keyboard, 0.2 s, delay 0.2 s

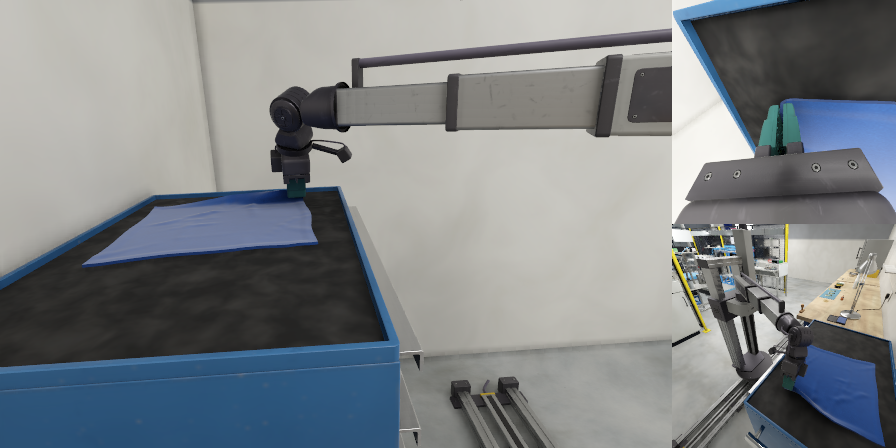R -92 165 815, -7 90 42, 13 43 -89, 4. Base. Camera 1156, -1 29 96, 100 4 0

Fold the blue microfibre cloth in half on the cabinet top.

> d2 r18 s14 i8 j1 x4
